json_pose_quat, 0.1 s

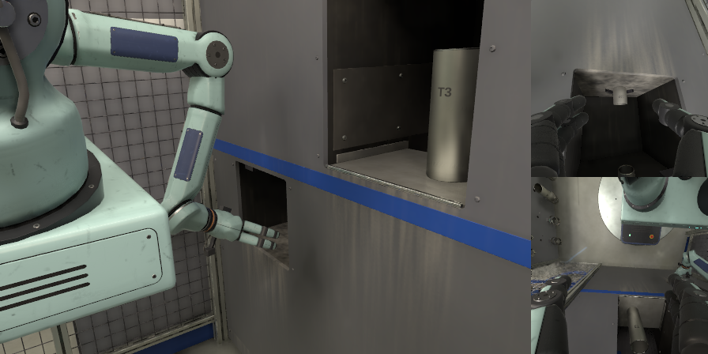R 360 -250 755, 0 0 -100, 0 100 0, 152, tips 0 -92 177, 15 90 178, -15 90 178. L 579 333 99, 83 25 -50, -29 96 0, 109, tips 0 66 176, 15 -65 178, -15 -65 178. Camera 92 -584 559, 48 83 -28, 86 -51 -5
{"right": {"position": [0.360, -0.250, 0.755], "rotation": [0.000, 0.000, -1.000, 0.000], "gripper": 0.152, "thumb": [0.000, -0.092, 0.177], "index": [0.015, 0.090, 0.178], "middle": [-0.015, 0.090, 0.178]}, "left": {"position": [0.579, 0.333, 0.099], "rotation": [0.495, -0.126, 0.857, 0.072], "gripper": 0.109, "thumb": [0.000, 0.066, 0.176], "index": [0.015, -0.065, 0.178], "middle": [-0.015, -0.065, 0.178]}}

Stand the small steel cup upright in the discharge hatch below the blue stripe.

{"done": true}
